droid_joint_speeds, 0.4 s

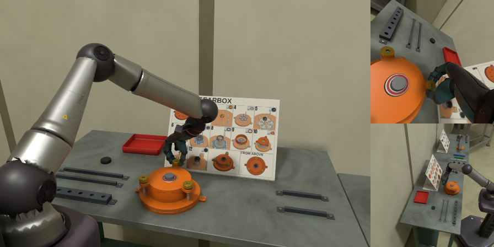R joints -1 57 -47 81 -106 -84 47, 561 -134 86, 0 0 -100, 36 93 0, 21, tips 15 29 123, 24 65 125, 6 64 124, -10 40 61, -21 40 55. Torso joints 715. Base. Camera -298 -445 586, 89 29 -36, 30 -95 -1

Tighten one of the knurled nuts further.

[-0.55, -0.27, -0.23, 0.74, 0.68, 1.16, 1.08, 0.94, -0.004, -0.035, 0.017, 0.002, 0.017, 0.007, 0.001, 0.018, 0.009, 0.000, 0.000, -0.007, -0.001, -0.001, -0.004, -0.001, 0.000, 0.000, 0.000]
